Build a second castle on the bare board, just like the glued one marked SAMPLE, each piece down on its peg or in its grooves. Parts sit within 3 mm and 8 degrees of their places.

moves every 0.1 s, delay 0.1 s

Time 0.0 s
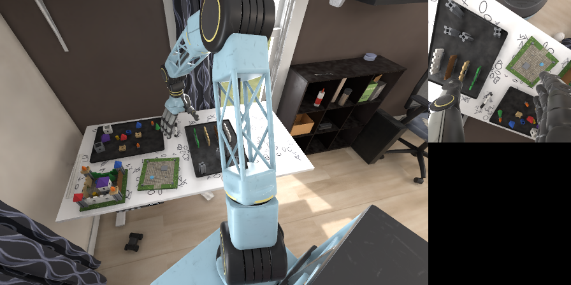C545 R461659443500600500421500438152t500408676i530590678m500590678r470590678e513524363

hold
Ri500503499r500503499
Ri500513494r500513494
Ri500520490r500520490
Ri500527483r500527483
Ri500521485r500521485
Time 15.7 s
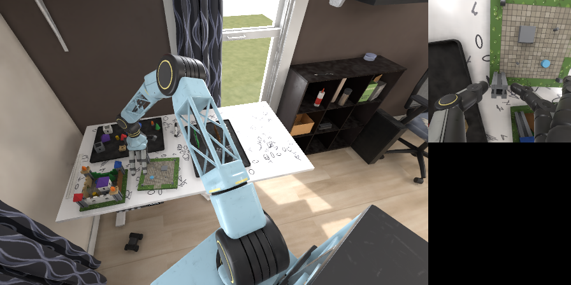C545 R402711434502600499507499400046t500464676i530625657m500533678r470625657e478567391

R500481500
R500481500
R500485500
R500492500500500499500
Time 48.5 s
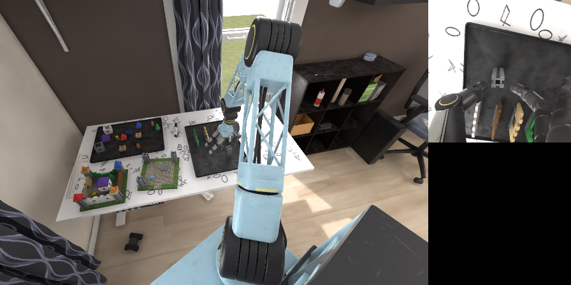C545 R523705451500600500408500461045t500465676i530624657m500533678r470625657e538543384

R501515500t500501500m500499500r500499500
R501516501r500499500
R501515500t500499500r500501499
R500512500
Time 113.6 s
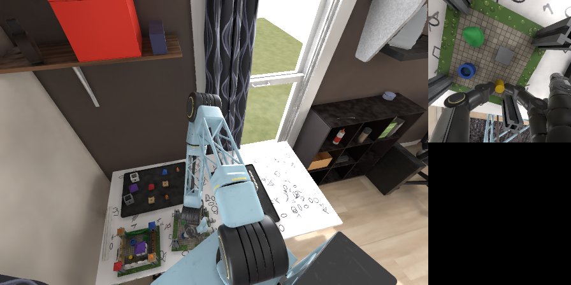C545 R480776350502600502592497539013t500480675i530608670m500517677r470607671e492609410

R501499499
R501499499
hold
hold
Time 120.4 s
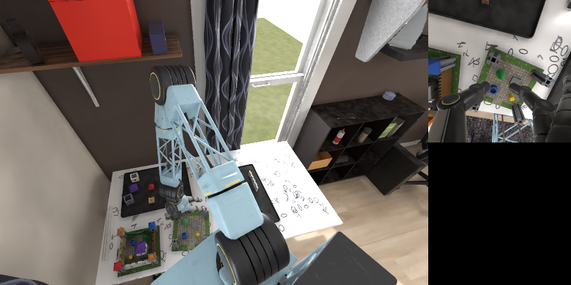C545 R453755370502600501591498541040t500467676i530624657m500531678r470624657e465572387

R468499521500498500500e468494475
R475499518m500502500
R481499513t500496500m500503500e470497475
R487500508501499500500e474499477
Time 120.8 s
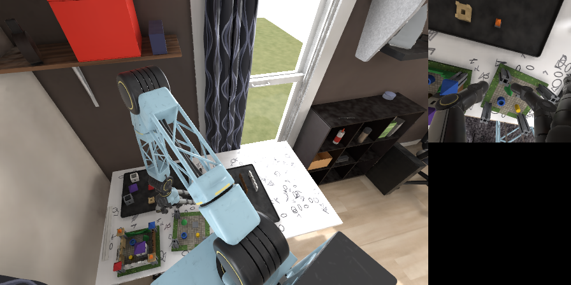C545 R442754378502600501590498543046t500464676i530624657m500534678r470624657e451570375

R491499507
R489499507e466502466
R488499506500500500500e473503472
R491499507500499500500
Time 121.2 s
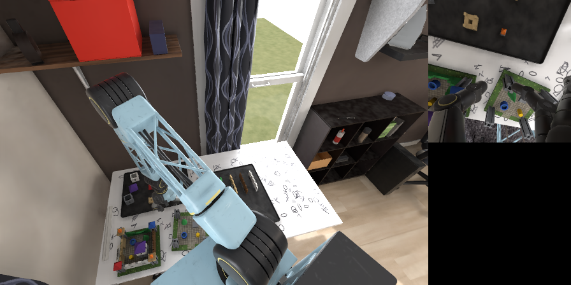C545 R438754381502600500590498543050t500462676i530624657m500536678r470624657e437571362

R490499508
R482500510t500498500m500502500e481507480
R469500517500499500500t500501500m500500499
R461501521500498500500t500497500m500503500
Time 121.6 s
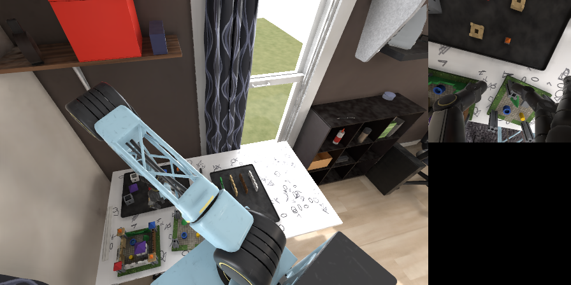C545 R429754386501600500589499545052t500461676i530624657m500536678r470624657e427574352

R457501520500498500500t500500499m500500499
R457502518500498500500t500496500m500503500
R457502517500498501500m500503500
R456503514501498501500
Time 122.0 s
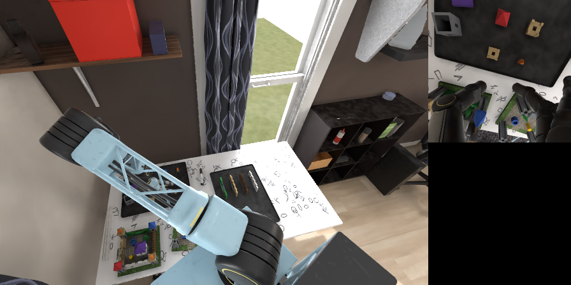C545 R410755394501600499588499547056t500459676i530624657m500539678r470624657e417584340

R455504512501498501500
R455505510
R455505511500499501500
R455505511
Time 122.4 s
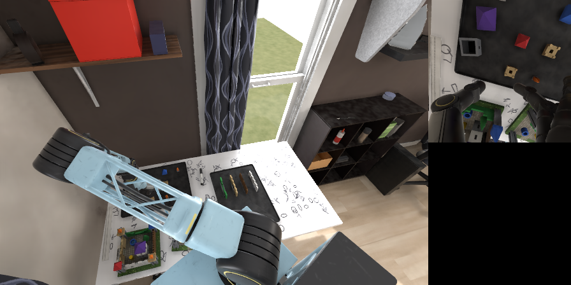C545 R391757399501600500587499549059t500458676i530624657m500540678r470624657e411594334

R456506511500499501500
R459508510
R463512509501499501500
R472516507
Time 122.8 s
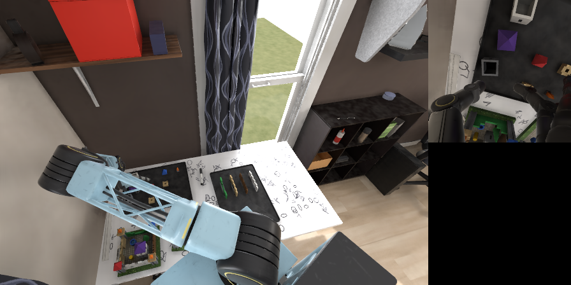C545 R373761403501600500586499550059t500458676i530624657m500540678r470624657e407607332

R482519504e497527501
R492518502500500501500
R498514501
R500507501
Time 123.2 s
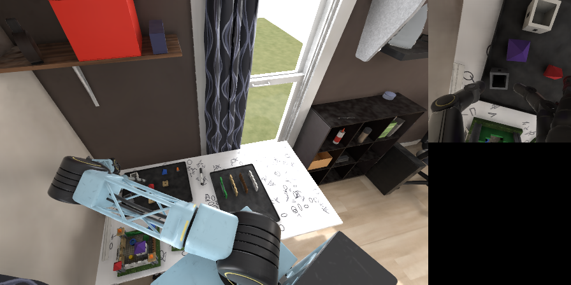C545 R368767404501600500586499550059t500458676i530624657m500540678r470624657e407616333

hold
hold
hold
R501500500
hold
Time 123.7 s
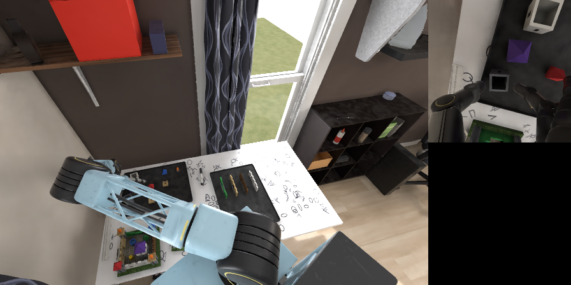C545 R368768404500600500586500550059t500458676i530624657m500540678r470624657e407616333

hold
R500500500
R500502500
R501505499t500501500m500499500
R501509499
R501511499
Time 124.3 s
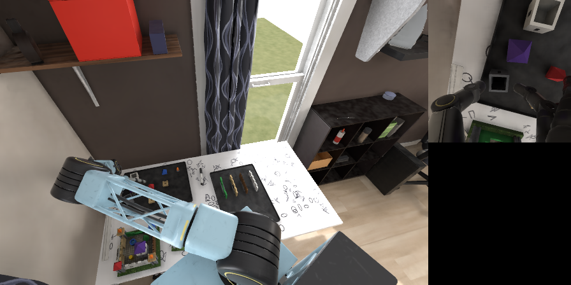C545 R368770404500600500586500550058t500458676i530624657m500540678r470624657e407618333

R500512499
R500511500
R501508500
R500505500
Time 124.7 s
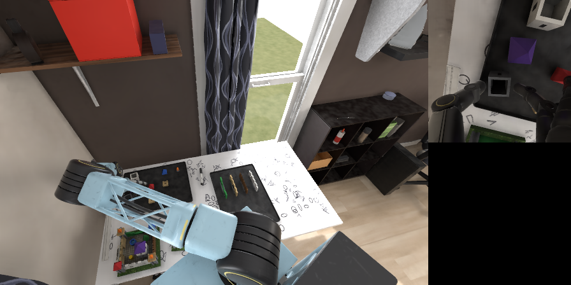C545 R368775404501600500586500550057t500458676i530624657m500539678r470624657e407622334

R500502500
hold
R500500501
Rt500502500m500498500
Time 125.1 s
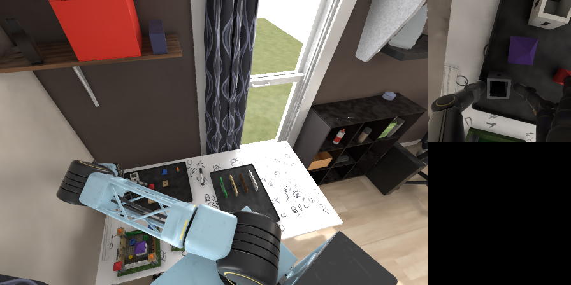C545 R368776404500600500586500550057t500458676i530624657m500539678r470624657e407622334

hold
Rt500506499i500497503m500491499r500497503
Rt500502500i500501500m500498500r500501500
Rt500505499i500499501m500494499r500498501
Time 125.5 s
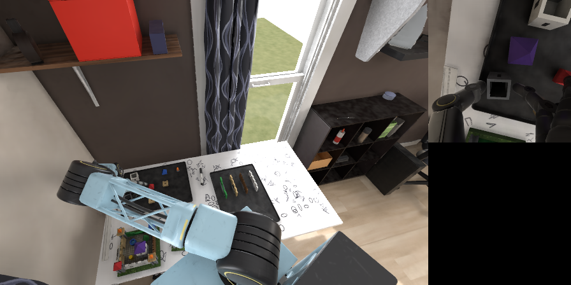C545 R368776404500600500586500550049t500462676i530624658m500534678r470624658e407623334

Rt500501500i500501499m500500501r500501499
Rt500504500m500496500
Rt500504501m500496501
Rt500504500m500495500
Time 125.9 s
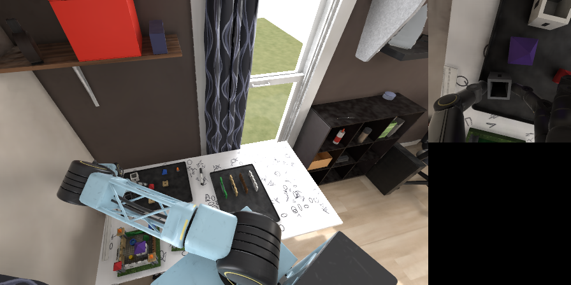C545 R368776404500600500586500550044t500464676i530622659m500532678r470622660e407622334

Ri500502498m500495499r500502498
Rt500507498i500499501m500488496r500499501
Rt500512496i500495504m500480493r500495504
Rt500513496i500492506r500492507
Rt500514496i500491507m500479494r500491507
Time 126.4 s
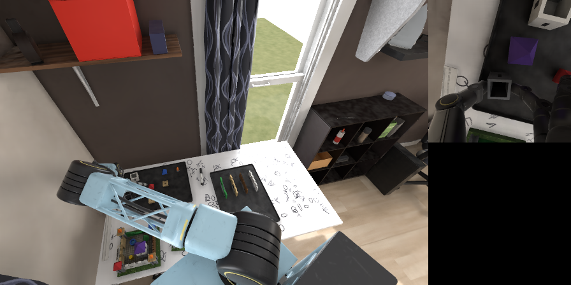C545 R368776404500600500586500550040t500466676i530618663m500530678r470619662e407623334

Ri500492506r500492506
Ri500492505r500493505
Ri500495503
R500498500i500496502r500497502
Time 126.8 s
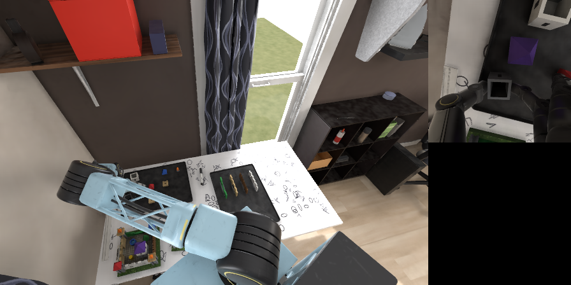C545 R368776404500600500586500550040t500466675i530608670m500530678r470609669e407623334

R500494500i500494503r500498501
R500489500
R500481499i500494503r500498501
R501474499i500494503r500496502
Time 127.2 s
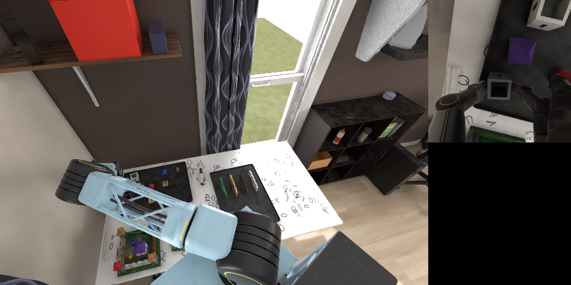C545 R368772404500600500586500551040t500466675i530602673m500530678r470606671e407618334

R504467499500499500500
R510464498500497499500i500496502r500496502e501467492
R523467495500493499500i500497501r500496502
R535475492499490500500
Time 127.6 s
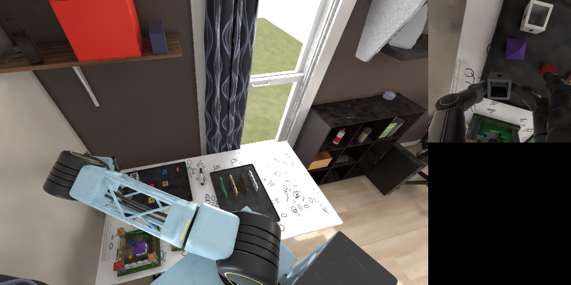C545 R371758403500600500584500554040t500466675i530596676m500530678r470602673e408603331

R543485491499487500500r500496502
R545493490499484499500e511469510
R544497489500483499500
R543497490500483499500
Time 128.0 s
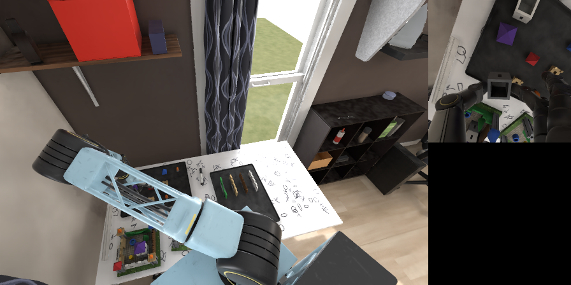C545 R389754399500600500571500570040t500466675i530594676m500530678r470598675e413589336

R543498490499483499500r500498500
R542497490499483499500
R541497490499483499500r500498501
R540497490499483500500
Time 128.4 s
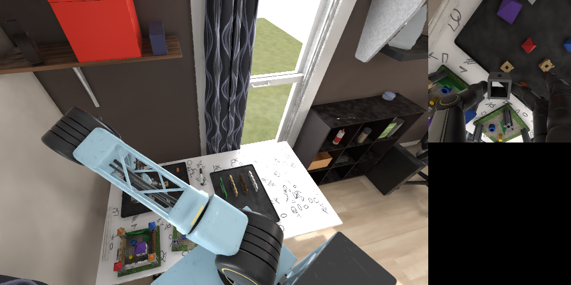C545 R407753394500600500551500586040t500466675i530594676m500530678r470596676e423578347

R540498489499483500500
R540499488500483500500
R540501485500483499500
R541502483499483499500
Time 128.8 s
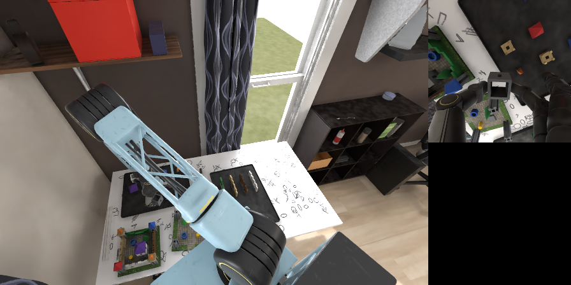C545 R425752390500600501526499596040t500466675i530594676m500530678r470595676e435571360

R542503481498484500500
R544503480499485500500
R544503479499486500500
R543503478499489500500
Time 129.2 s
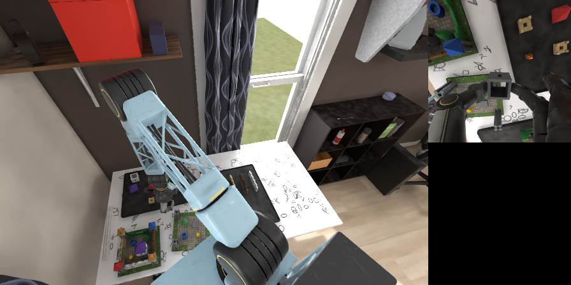C545 R443753381501600500502500600040t500466675i530594676m500530678r470595677e451569375

R544504479499493500500
R545505479
R543507479
R540510480
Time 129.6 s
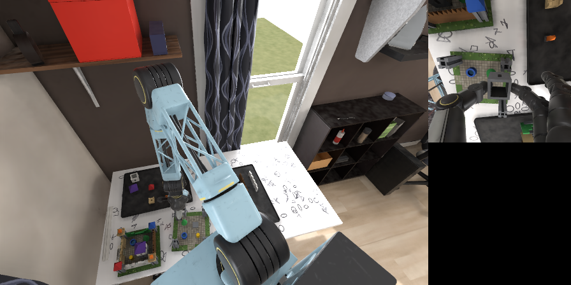C545 R462755372500600500493500600040t500466675i530594676m500530678r470595677e468572389

R533518484
R524526488
R514528493
R505525498
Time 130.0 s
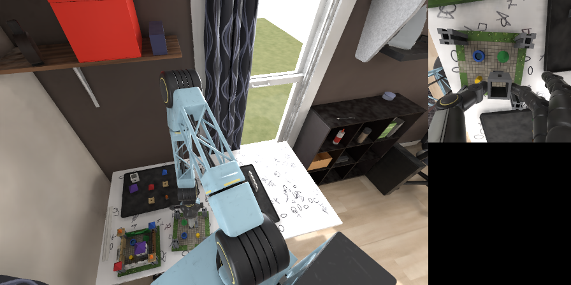C545 R475764366501600499493501600040t500466675i530594676m500529678r470595677e477586399

R501518500
R500512501
R501506500
hold
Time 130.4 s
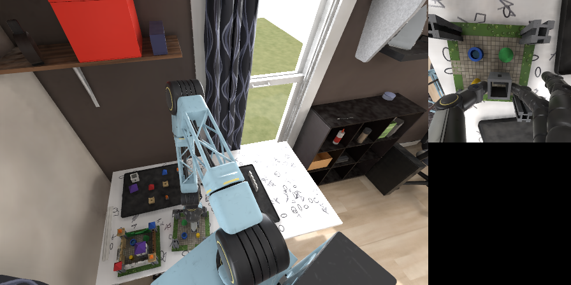C545 R475771366501600499493501600040t500466675i530594676m500529678r470595677e477592401

R500499500
hold
hold
R500500500501499500500
